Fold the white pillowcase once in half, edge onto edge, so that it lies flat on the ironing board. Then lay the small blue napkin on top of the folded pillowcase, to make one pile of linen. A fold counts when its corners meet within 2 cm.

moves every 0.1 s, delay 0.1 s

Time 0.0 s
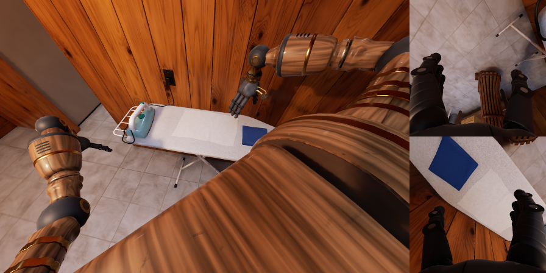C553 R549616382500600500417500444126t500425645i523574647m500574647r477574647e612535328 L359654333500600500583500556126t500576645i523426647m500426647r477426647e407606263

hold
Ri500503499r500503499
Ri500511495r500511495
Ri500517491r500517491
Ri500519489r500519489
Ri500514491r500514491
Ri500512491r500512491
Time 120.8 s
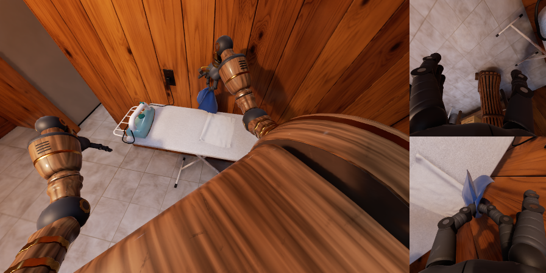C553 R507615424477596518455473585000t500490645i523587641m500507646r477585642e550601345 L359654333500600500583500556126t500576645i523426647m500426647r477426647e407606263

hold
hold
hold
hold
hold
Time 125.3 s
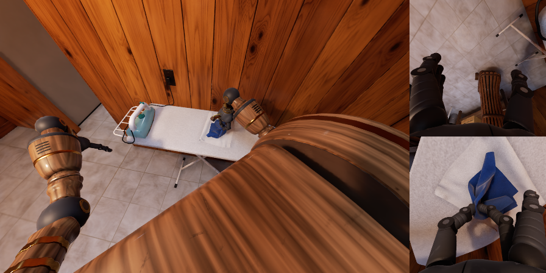C553 R528659384496600504447494585000t500490645i523587641m500507646r477585642e581620316 L359654333500600500583500556126t500576645i523426647m500426647r477426647e407606263

R508521486
R507515489
R505511493
R502506497
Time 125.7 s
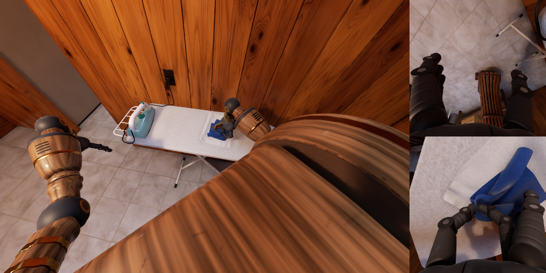C553 R532669378499600500447499585000t500490645i523587641m500507646r477585642e584622310 L359654333500600500583500556126t500576645i523426647m500426647r477426647e407606263

hold
hold
hold
hold
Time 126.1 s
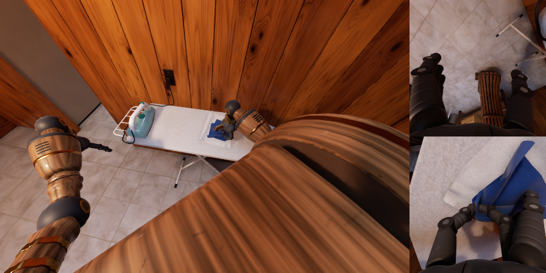C553 R533670377499600500447499585000t500490645i523587641m500507646r477585642e585622309 L359654333500600500583500556126t500576645i523426647m500426647r477426647e407606262

hold
R500499499 L501499500
R498500500 L499500500
R498500501
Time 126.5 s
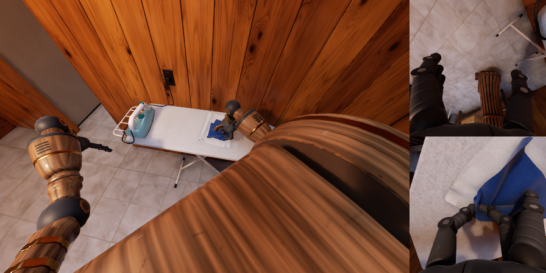C553 R532670377499600500447499585000t500490645i523587641m500507646r477585642e585622309 L359653333500600500583500556126t500576645i523426647m500426647r477426647e407606263

hold
hold
hold
hold
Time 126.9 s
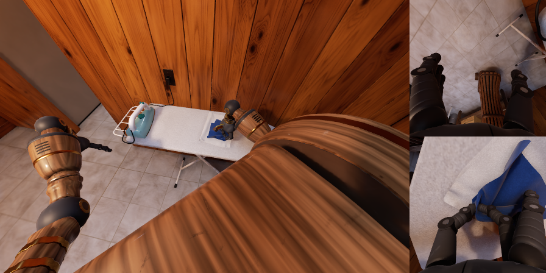C553 R532670377499600500447499585000t500490645i523587641m500507646r477585642e584623309 L359654333500600500583500556126t500576645i523426647m500426647r477426647e407606262

hold
R501500498t500524486m500466477r500501499
R502500497t500512492i500506496m500481488r500507495
R503499496t500495498i500508495m500504498r500513491 L501499500
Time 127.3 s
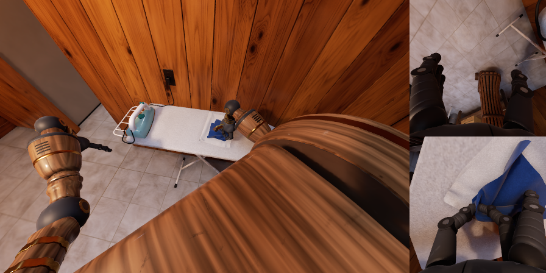C553 R532670376499600500447499585000t500490645i523587641m500507646r477585642e585623309 L359654333500600500583500556126t500576645i523426647m500426647r477426647e407606262

R503497495t500486500i500513490m500516501r500512491
R503487495499500499500t500484501m500519502r500511491
R503475495t500487501m500516502r500508494
R505463492t500494500m500507500
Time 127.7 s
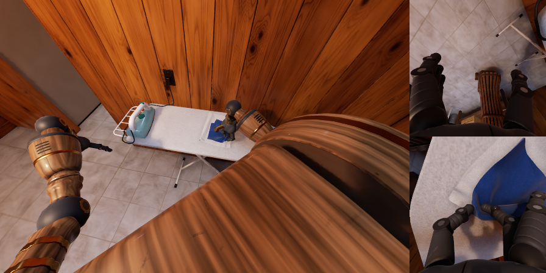C553 R533668375500600500447500585018t500481645i523598634m500517646r477597634e587621309 L359653333500600500583500556126t500576645i523426647m500426647r477426647e407606263

R509456487i500503497m500501500
R510458485
R509466487
R506475491i500503497
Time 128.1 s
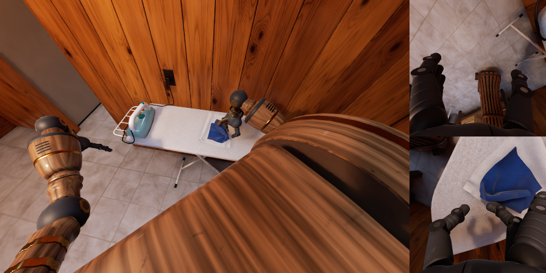C553 R537651370500600500447500585031t500475645i523600631m500524647r477602629e600608314 L359654333500600500583500556126t500576645i523426647m500426647r477426647e407606263

R503483494
R501491497
hold
hold
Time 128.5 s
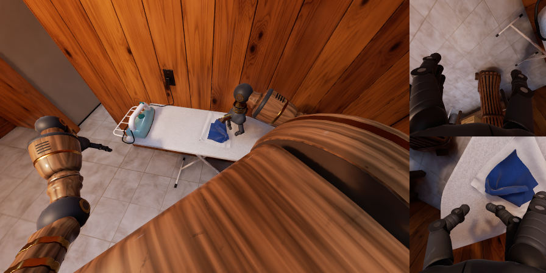C553 R538643367500600500447500585030t500475645i523600632m500523647r477602629e607597317 L359654333500600500583500556126t500576645i523426647m500426647r477426647e407606263

R501500499 L501499499
R500500500
R493504508501500502500
R484509517502499505500
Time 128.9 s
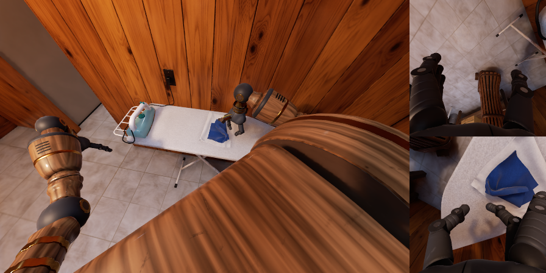C553 R538643367500600500447500585030t500475645i523600632m500523647r477602629e606598317 L359653333500600500583500556126t500576645i523426647m500426647r477426647e407606263

R475514524502497508500
R470516528503497509500
R470519529502497508500
R472523528499496504500
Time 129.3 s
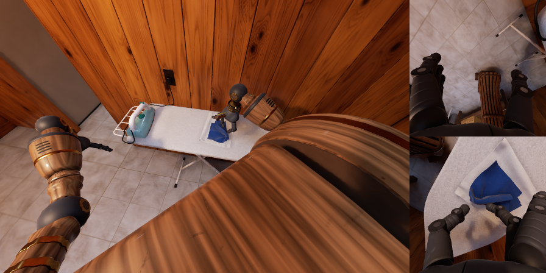C553 R528648377489599502445492583030t500475645i523600632m500523647r477602629e593612317 L360654333500600500583500556126t500576645i523426647m500426647r477426647e407606263

R475529524496495498500
R480532518495495493500
R487528509498497491500 L499500500
R494522503503499492500
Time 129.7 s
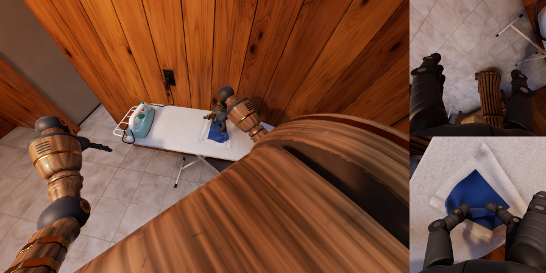C553 R518661387490599495440498580030t500475645i523600632m500523647r477602629e568623319 L359654333500600500583500556126t500576645i523426647m500426647r477426647e407606262

R499516500505500494500
R502511498504500496500
R501505499503500498500
L500500500
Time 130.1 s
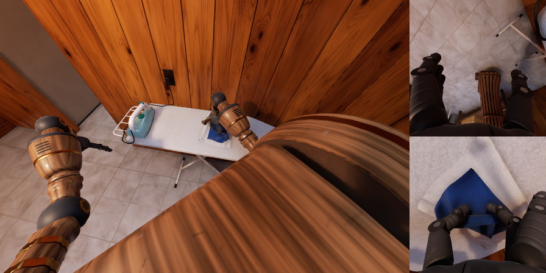C553 R516668388499600499439500579030t500475645i523600632m500523647r477602629e560627317 L359653333500600500583500556126t500576645i523426647m500426647r477426647e407606263

L499501501
L499500500
R500499500
hold
